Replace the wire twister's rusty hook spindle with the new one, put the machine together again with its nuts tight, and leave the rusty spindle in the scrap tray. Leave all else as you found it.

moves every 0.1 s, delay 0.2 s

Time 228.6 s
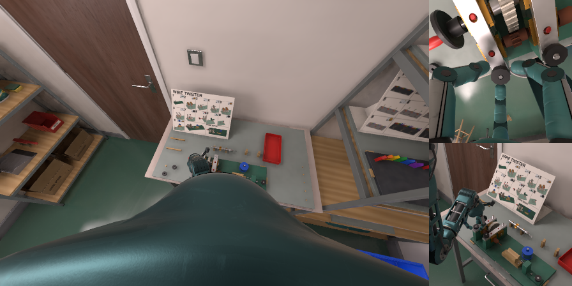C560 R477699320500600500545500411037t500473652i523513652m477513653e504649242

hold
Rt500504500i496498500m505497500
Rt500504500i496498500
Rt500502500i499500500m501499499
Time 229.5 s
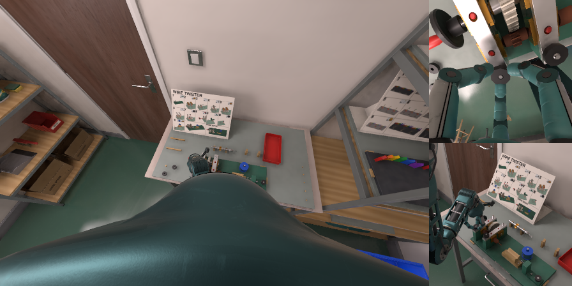C560 R477700320500600500546500411023t500480651i517510651m483510652e504649242

R500499499500460500500i475486483m528484481
R500499500500459500500t500520489i473485482m529483480
R500499500500458500500t500523487i470483478m532481476
R500499500500458500500t500526484i467481473m536479471
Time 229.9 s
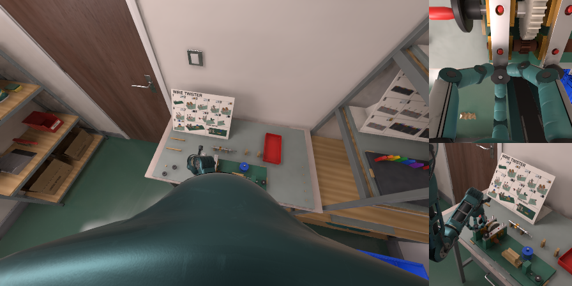C560 R477700320501600500581499442022t500481651i516509651m483510652e503649244

R500499500500458500500t500528483i465480471m537478469
R501499500499458500500
R501498500499459500500t500528483i464480471m538478468
R501498500500462500500t500522488i472484480m531482478
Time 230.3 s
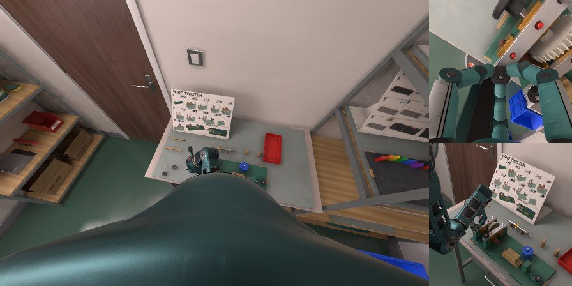C560 R476700320501600500600499501021t500481650i516509651m483510652e501649253

R501498500500476501500t500508497i489494495m512493495
R501498500500491500500t500499500i501500500m500500501
Rt500499500m499500500
Rt500499499i501501499m499501499
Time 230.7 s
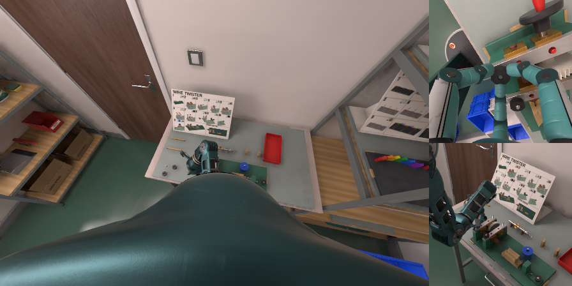C560 R477699320500600500590500544023t500480651i516510652m482510652e500648262

Rt500499499i501501499m499501499
R501500500t500498499i502501499m498501499
hold
R500500500500503500500
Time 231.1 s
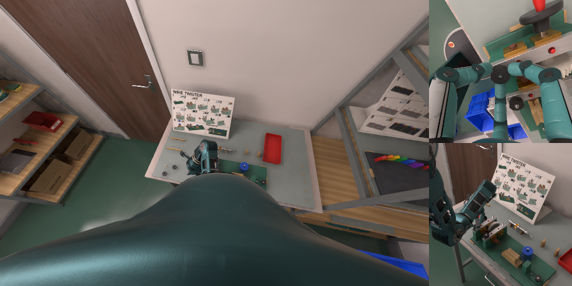C560 R477699320500600500590500544028t500478651i519511651m480511652e500648263

R500500500500520500500
R500500500500539500500t500500501i501501501m498501501
R500501499500548500500t500498501i502501501
R500500499500549500500t500498501i503502501
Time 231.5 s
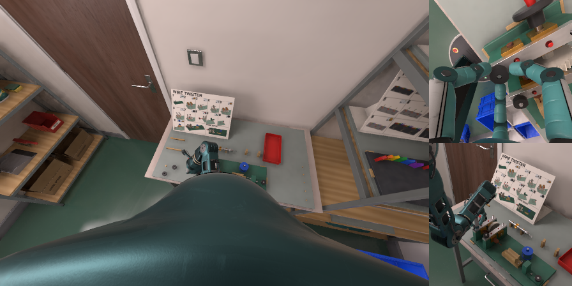C560 R477699320501600500597499525031t500476650i520512651m479512652e500649261

R500500499501549500500t500498501i502501501m499501500
R500500499501549500500t500498501i502501501
R500500500501549500500
R500500500501547500500
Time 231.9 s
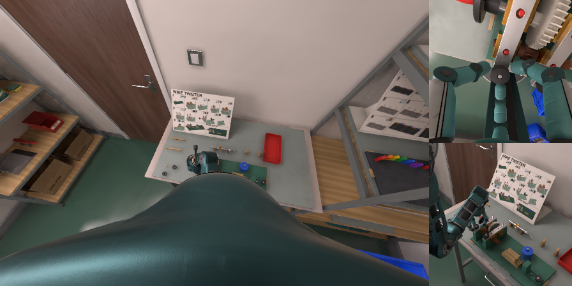C560 R477699320501600499589499454036t500474652i523513652m477513653e502649249

R500500500501533500500
R499500500501518500500
R499500500500508500500
hold
